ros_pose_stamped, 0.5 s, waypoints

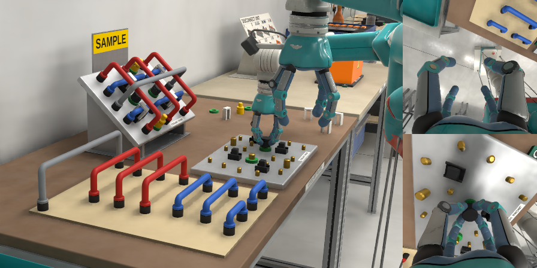R 394 -287 39, 0 0 -100, -68 74 0, 21, tips 0 -15 122, 15 0 122, 0 19 122, -18 0 123. L 398 299 255, 0 -1 -100, 71 -71 0, 70, tips 0 42 123, 41 0 123, 0 -41 123, -41 0 123. Base. Camera 543 1217 477, 1 -96 -27, -100 -2 3
right_pose: {position: {x: 0.3942, y: -0.2867, z: 0.0389}, orientation: {x: 0.364, y: -0.931, z: 0.000, w: 0.001}}
right_gripper: {position: 0.0206}
right_thumb: {thumb_x: 0.0000, thumb_y: -0.0149, thumb_z: 0.1220}
right_index: {index_x: 0.0152, index_y: 0.0000, index_z: 0.1220}
right_middle: {middle_x: 0.0000, middle_y: 0.0191, middle_z: 0.1222}
right_ring: {ring_x: -0.0184, ring_y: 0.0000, ring_z: 0.1227}
left_pose: {position: {x: 0.3983, y: 0.2991, z: 0.2546}, orientation: {x: 0.924, y: 0.382, z: -0.002, w: 0.002}}
left_gripper: {position: 0.0698}
left_thumb: {thumb_x: 0.0000, thumb_y: 0.0418, thumb_z: 0.1232}
left_index: {index_x: 0.0415, index_y: 0.0000, index_z: 0.1232}
left_middle: {middle_x: 0.0000, middle_y: -0.0415, middle_z: 0.1232}
left_ring: {ring_x: -0.0415, ring_y: 0.0000, ring_z: 0.1232}
base: {forward: 0.0000, left: 0.0000, turn_left: 0.000}

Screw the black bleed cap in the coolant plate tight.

right_pose: {position: {x: 0.3921, y: -0.2862, z: 0.0360}, orientation: {x: 0.172, y: -0.985, z: 0.001, w: 0.000}}
right_gripper: {position: 0.0058}
right_thumb: {thumb_x: -0.0010, thumb_y: 0.0040, thumb_z: 0.1109}
right_index: {index_x: -0.0108, index_y: 0.0020, index_z: 0.1050}
right_middle: {middle_x: -0.0030, middle_y: -0.0109, middle_z: 0.1032}
right_ring: {ring_x: 0.0136, ring_y: 0.0020, ring_z: 0.1027}
left_thumb: {thumb_x: 0.0000, thumb_y: 0.0413, thumb_z: 0.1235}
left_index: {index_x: 0.0421, index_y: 0.0000, index_z: 0.1228}
left_middle: {middle_x: 0.0000, middle_y: -0.0421, middle_z: 0.1228}
left_ring: {ring_x: -0.0421, ring_y: 0.0000, ring_z: 0.1228}
